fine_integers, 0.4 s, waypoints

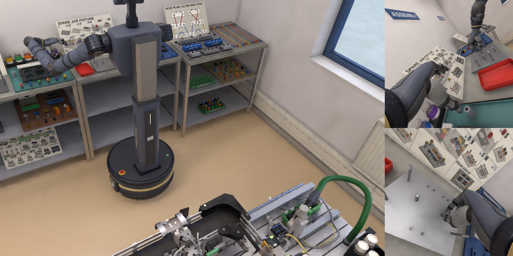R 492 -26 52, -6 -2 -100, 100 -2 -6, 0, tips 15 36 124, 16 57 126, 7 44 64, -10 42 58, -21 41 52. L 581 328 143, 15 -48 -86, -25 83 -50, 96, tips 15 12 123, 21 -106 124, 4 -106 125, -13 -107 122, -28 -104 102. Base. Camera -1597 701 1247, 61 -45 -65, -53 -84 8
49184,-2574,5178,-22157,-21837,872,0,1540,3638,12438,1590,5653,12596,669,4409,6439,-973,4201,5766,-2113,4067,5194,58097,32821,14274,-4396,29270,-7897,9600,1504,1198,12309,2110,-10567,12423,400,-10620,12530,-1254,-10690,12154,-2814,-10437,10222,0,0,0

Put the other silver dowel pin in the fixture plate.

49143,-2604,4382,-22162,-21841,879,0,1591,4326,12218,1750,4905,12338,661,4402,6505,-999,4044,5899,-2041,3978,5291,58134,32766,14279,-4398,29270,-7895,9600,1503,1198,12309,2112,-10566,12423,400,-10620,12530,-1256,-10691,12154,-2816,-10436,10223,0,0,4
